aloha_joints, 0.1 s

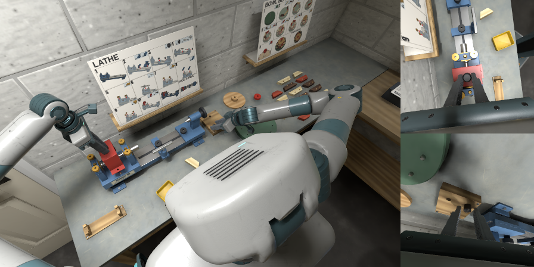R joints 55 76 -90 123 -152 38 57, 552 -374 50, 61 20 -77, -31 95 0, 35. L joints 85 40 -78 106 94 -88 -24, 590 147 246, -1 -21 -98, -100 0 1, 23. Torso joints 804. Base. Camera 49 83 926, 47 -34 -82, -57 -82 1
[1.491, 0.697, -1.370, 1.845, 1.641, -1.544, -0.421, 0.18, 0.968, 1.332, -1.566, 2.143, -2.653, 0.656, 0.989, 0.27, 0.804, 0.000, 0.000, 0.000]

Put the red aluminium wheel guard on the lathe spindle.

[1.464, 0.700, -1.379, 1.850, 1.614, -1.522, -0.424, 0.01, 0.958, 1.319, -1.563, 2.126, -2.669, 0.649, 0.997, 0.25, 0.804, 0.000, 0.000, 0.000]
